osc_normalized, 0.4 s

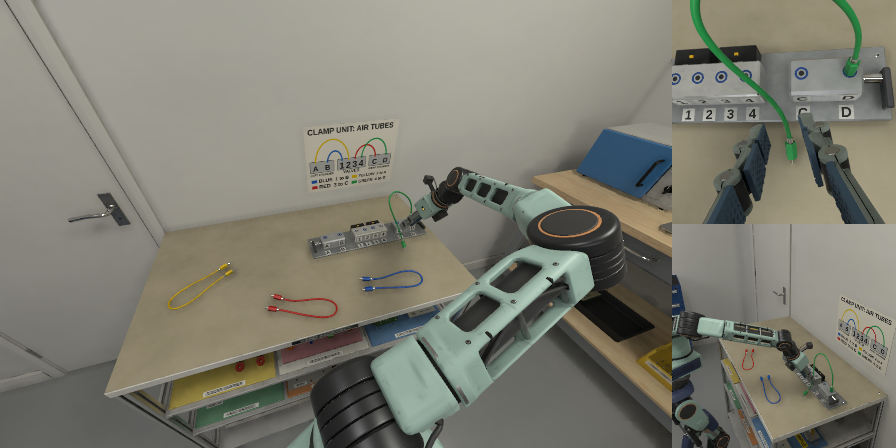R 357 -581 990, 51 -8 -86, -16 -99 0, 32. Base. Head -40 39. Camera -14 80 1554, 60 -50 -63, -64 -77 0

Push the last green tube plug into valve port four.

[0.007, 0.126, -0.112, 0.038, 0.226, -0.069, 0.54, 0.000, 0.000, 0.000, 0.000, 0.000]
